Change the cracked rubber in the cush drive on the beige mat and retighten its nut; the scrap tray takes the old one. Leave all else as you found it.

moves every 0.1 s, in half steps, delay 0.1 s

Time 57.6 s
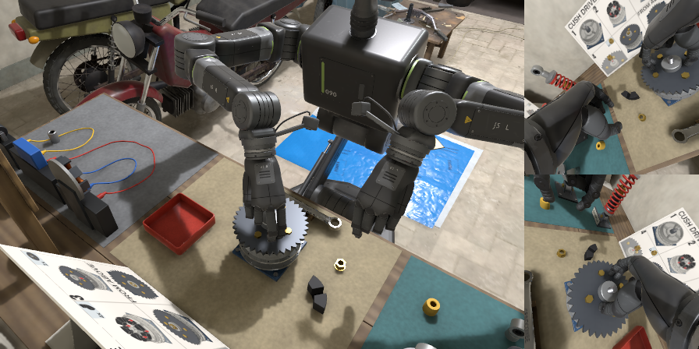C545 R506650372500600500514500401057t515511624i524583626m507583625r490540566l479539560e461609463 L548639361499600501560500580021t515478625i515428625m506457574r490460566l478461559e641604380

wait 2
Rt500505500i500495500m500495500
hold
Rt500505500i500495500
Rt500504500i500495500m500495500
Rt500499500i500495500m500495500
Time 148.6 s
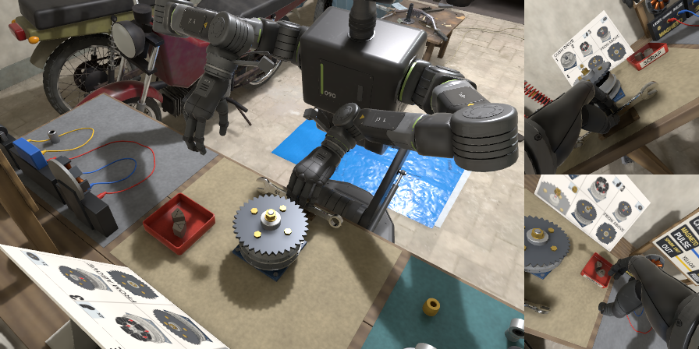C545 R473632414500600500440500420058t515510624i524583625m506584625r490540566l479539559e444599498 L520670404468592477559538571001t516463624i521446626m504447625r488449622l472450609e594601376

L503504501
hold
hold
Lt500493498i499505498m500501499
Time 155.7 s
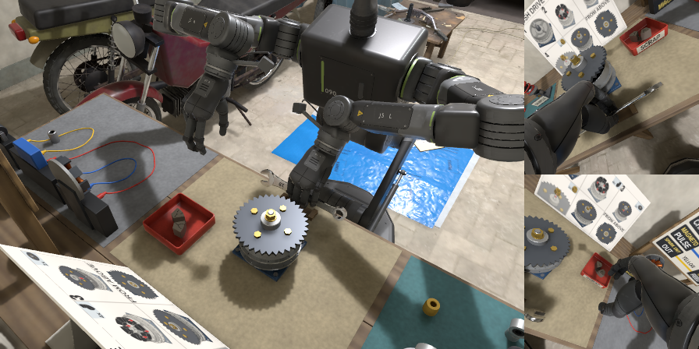C545 R473632414500600500440500420058t515510624i524583625m506584625r490540566l479539559e444599499 L522669405490599505560502580000t515461623i520447624m504448624r488447621l472449609e602596377

L496512493t500499500i500501500m501500500r500499501e493506500
L493514492t500501500m500499500r500499501e495508499
Re499504498 L497512495i500501500
L499512498t500501500i501500500
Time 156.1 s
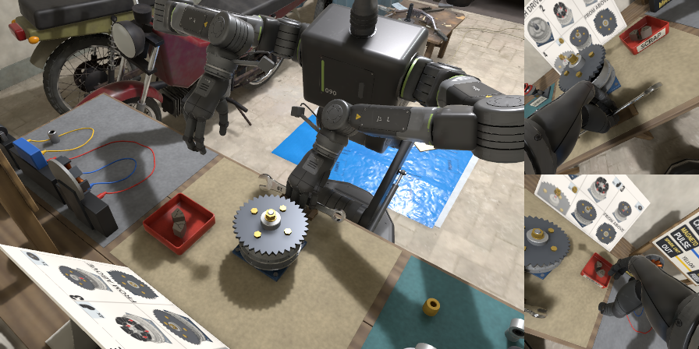C545 R474632414500600500440500420058t515510624i524583625m506584625r490540566l479539559e444600498 L521672404490599505560502580001t515463624i521446625m504447625r488446622l472449609e601597376

L500500500i500501500m500501500l501501500
hold
hold
hold
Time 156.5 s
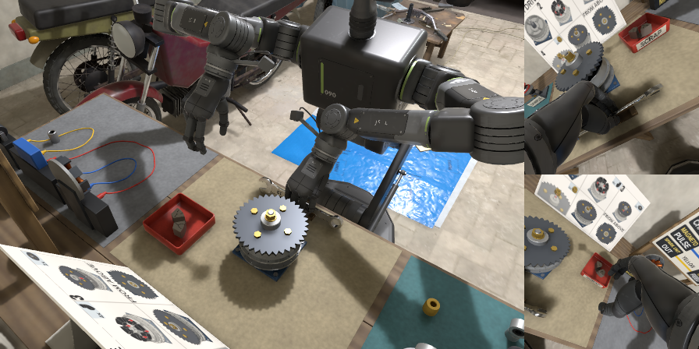C545 R474632414500600500440500420058t515510624i524583625m506584625r490540566l479539559e444599499 L521673403490599505560502580003t515465624i521446626m504447625r488446622l473450609e600597377

L502498503495500503500
L505498504489500509500
L505498504484500512500t500499500
L505498504480500514500
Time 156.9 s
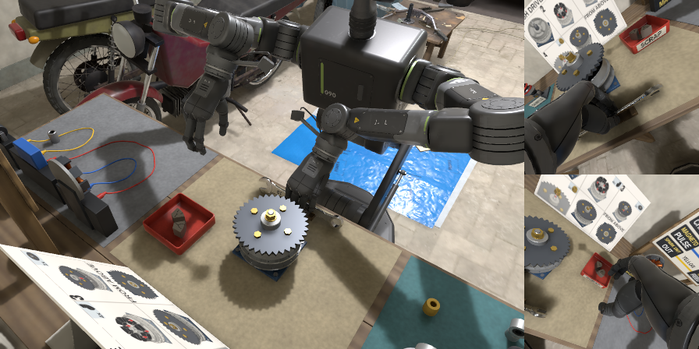C545 R473632414500600500440500420058t515510624i524583625m506584625r490540566l479539559e444599499 L521673404487599501560507580003t515465624i521446626m504447625r488446622l473450609e600598376

L503498505479500515500
L503498505479500515500
L503498505480500514500
L503498505482500513500
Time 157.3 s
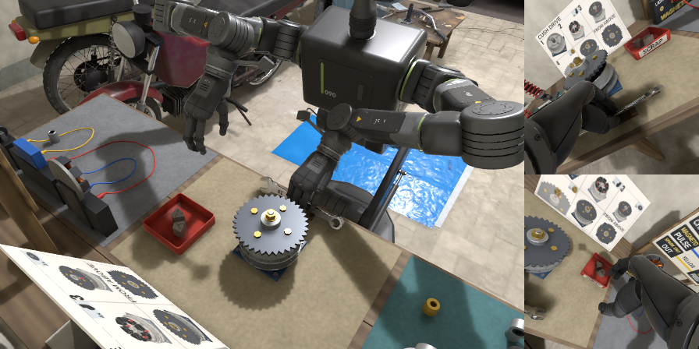C545 R473632414500600500440500420058t515510624i524583625m506584625r490540566l479539559e444599499 L521673404477597487559524577004t515466625i521447625m504447625r488446622l473450609e595600376

L503498505487500510500
L504498502491500508500
hold
hold
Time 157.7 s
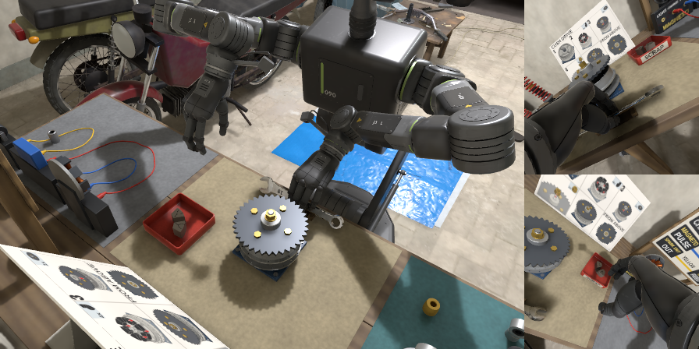C545 R473632414500600500440500420058t515510624i524583625m506584625r490540566l479539559e444599499 L521673404471594480557534575004t515466625i521447625m504447625r488446622l473450609e593602376

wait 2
L500498500
L500496500t500499500
L500494500t500501500i500499500m500499500
L501494502t500502500i500498500m500498500r500498500l500498500
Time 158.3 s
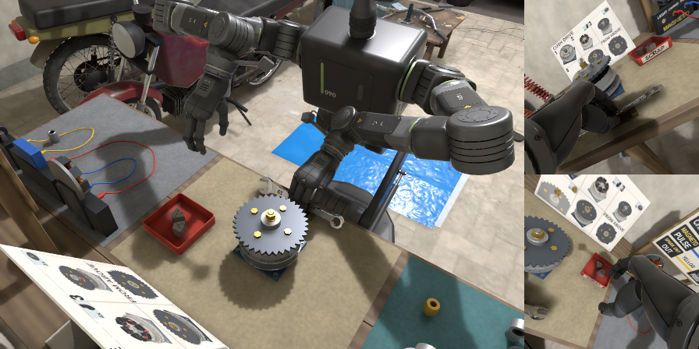C545 R473632414500600500440500420058t515510624i524583625m506584625r490540566l479539559e444599499 L521673404471593480557534575004t515466625i521447625m504447625r488446622l473450609e593602376

L501494502t500502500i500497500m500497500r500497500l500497500
Lt500502500i500497500m500497500r500497500l500497500
L502494503506502494500t500505499i500493500m500493500r500494500l500494500
L502494503513502490500t500510499i500488500m500488500r500489500l500488500e518482503
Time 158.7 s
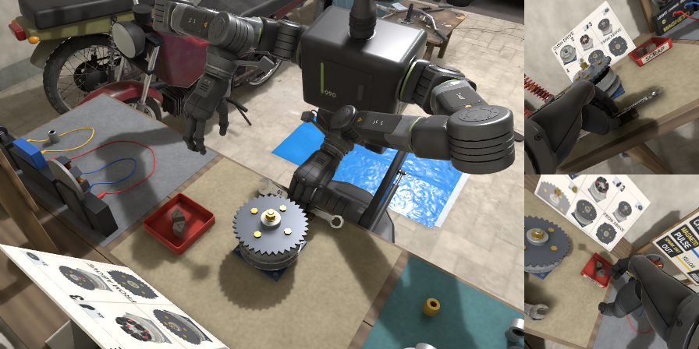C545 R473632414500600500440500420058t515510624i524583625m506584625r490540566l479539559e444599499 L521672404471594480557534575011t515470625i521444625m504444625r488442622l473447609e594601376

L502494503520502483500t501515499i500484500m500488500r500490500l499481501
L503496505525504480500t501514499m500488500r500490500l499487501
L503498505527504479500t500508499r500493500l500490500
L502498503526504482500t500498500r500495500l500494500
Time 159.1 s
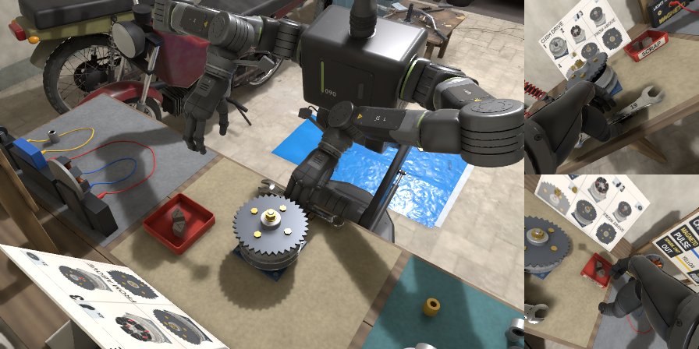C545 R473632414500600500440500420058t515510624i524583625m506584625r490540566l479539559e444599499 L521672405482598494561516577043t516485624i521427625m504429625r488430622l472429610e599597376

L502498503520504486500t500494501
L502500503514502489500l500498500
Le505492501
hold
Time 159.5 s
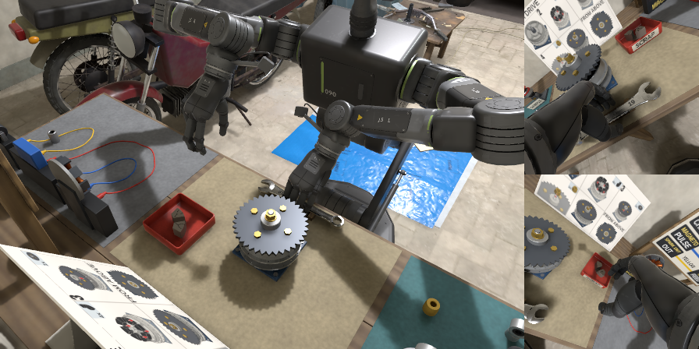C545 R473632414500600500440500420058t515510624i524583625m506584625r490540566l479539559e444599499 L522672406491599506563501577040t516481625i521426625m504427625r488426622l472424610e601597376

hold
L504502500497496502500t499496500i500503500m500503500r500503500l500502500
L506506499494492506500t500497499i500501500m500501500r500504500l500505500
L504508500496492505500t500493499i500503500m500502500r500504500
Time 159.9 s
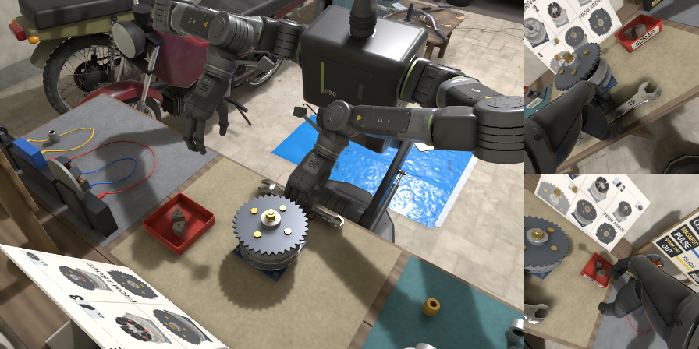C545 R473632414500600500440500420058t515510624i524583625m506584625r490540566l479539559e444599499 L522673406491599505562502578036t515479625i521428625m504428625r488428622l472425609e601597376

Lt500499500i500501500m501500500
Lt500497500i500502500m500501500
Lt499500500i500502500m500502500
Lt500498500m500501500
Lt500493498i500504499m500502499
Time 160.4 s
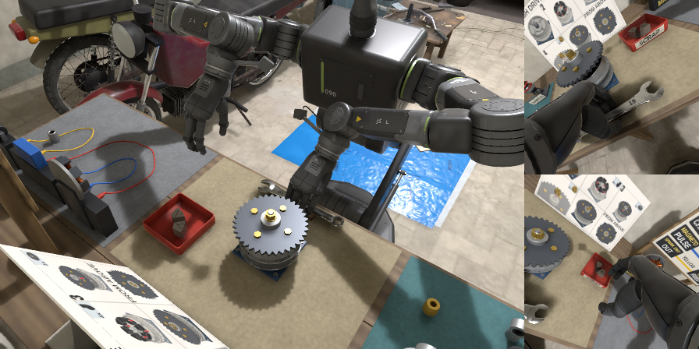C545 R473632414500600500440500420058t515510624i524583625m506584625r490540566l479539559e444599499 L522674405489599504560504580029t515474624i521431625m504430625r488431622l472429610e600598376

Lt500501500i501500500m500501500
Li500499500
hold
L501496502
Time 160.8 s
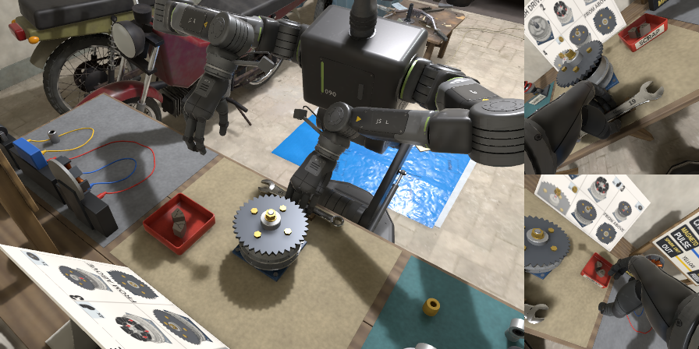C545 R473632414500600500440500420058t515510624i524583625m506584625r490540566l479539559e444599499 L522674405489599504560504580029t515475624i521431625m504431625r488431622l472429610e600598376

hold
L503496501
L503496501
hold
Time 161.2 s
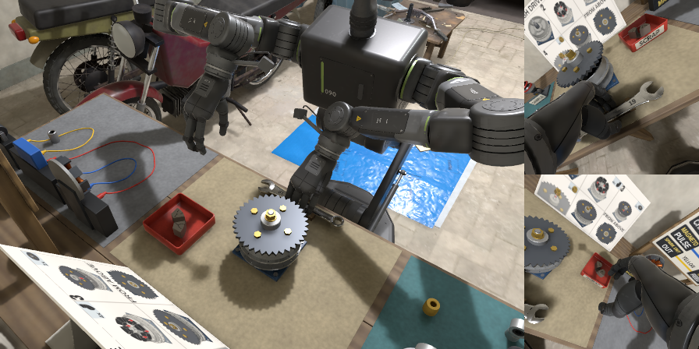C545 R473632414500600500440500420058t515510624i524583625m506584625r490540566l479539559e444599499 L522673405489599504560504580030t515475624i521431625m504431625r488431622l472429610e600597376

hold
hold
L500500500
hold
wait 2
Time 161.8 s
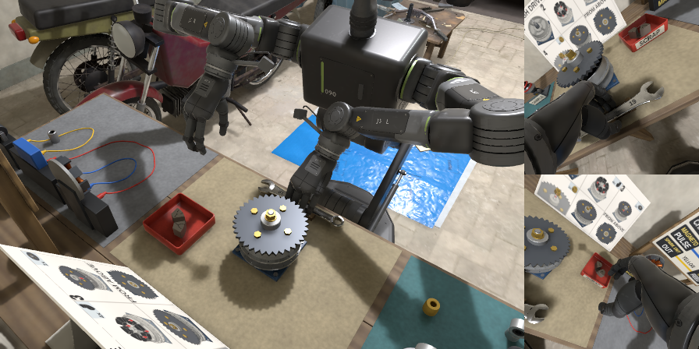C545 R473632414500600500440500420058t515510624i524583625m506584625r490540566l479539559e444599499 L522674405489599504560504580030t515475624i521431625m504431625r488431622l472429610e600598376

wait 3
Lt500496500i500504500m500505500r500505500l500505500
L503500501
Li500504500m500505500r500505500l500505500
Lt500497500i500504500m500505500r500505500l500506500
Lt500497500i500504500m500505500r500505500l500506500
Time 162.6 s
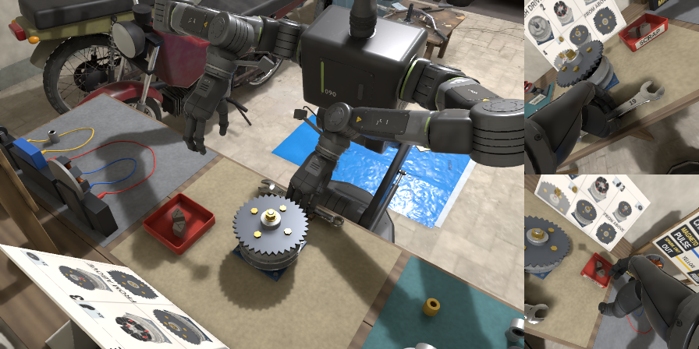C545 R473632414500600500440500420058t515510624i524583625m506584625r490540566l479539559e444599499 L522674405489599504560504580020t515471624i521436625m504437625r488437622l472436610e600598376

Lt500497500i500504500m499500500r500505500l500506500
Lt500501500i500505500m500499500r500504500
Lt500497499i500501499m500502499r500501500
Lt501491498i500503499m501504499r500502499
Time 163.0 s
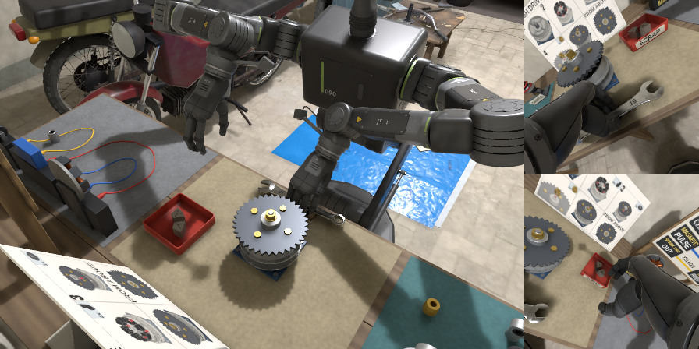C545 R473632414500600500440500420058t515510624i524583625m506584625r490540566l479539559e444599499 L522674405489599504560504580019t515472624i521439626m504438625r488441622l472441610e600598376

Lt501486496i500504498m500504499
L500498500
Lt500488497i500506498m500504499l500501500
Lt500489497i500507498
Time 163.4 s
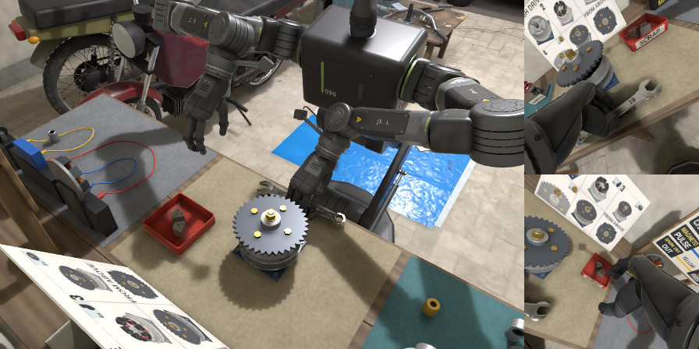C545 R473632414500600500440500420058t515510624i524583625m506584625r490540566l479539559e444599499 L522674405489599504560504580016t516469624i521438625m504439625r487441622l472442610e600598376

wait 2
Lt500494499i500503499m500502499r500501500
Lt500499500i500499500m500499500r500499500
Lt500501500l500499500
Lt500501500i500498500m500498500r500498500l500498500
Lt500502500i500498500m500498500r500497500l500497500
Lt500502500i500497500m500497500r500497500l500496500
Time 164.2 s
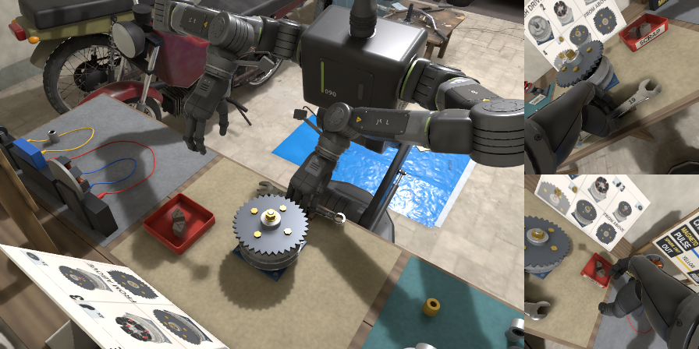C545 R473632414500600500440500420058t515510624i524583625m506584625r490540566l479539559e444599499 L522674405489599504560504580020t516471624i521436625m504437625r487439622l472441610e600598376

Li500499500
Li500499500m500497500r500495500l500495500
Ll500492500
Lm500498500
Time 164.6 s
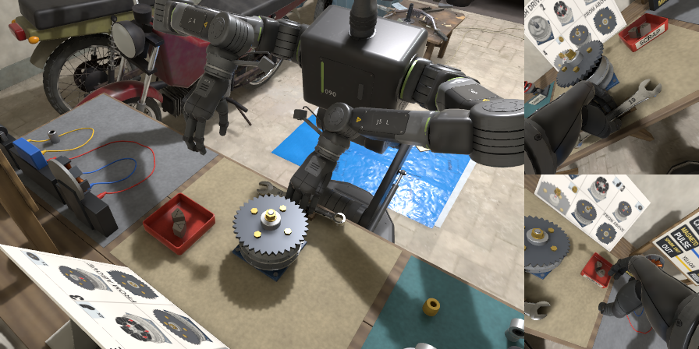C545 R473632414500600500440500420058t515510624i524583625m506584625r490540566l479539559e444599499 L522674405489599504560504580024t516473624i521434625m504434625r487434622l472434610e600598376

Lt499500500
hold
hold
L503494501
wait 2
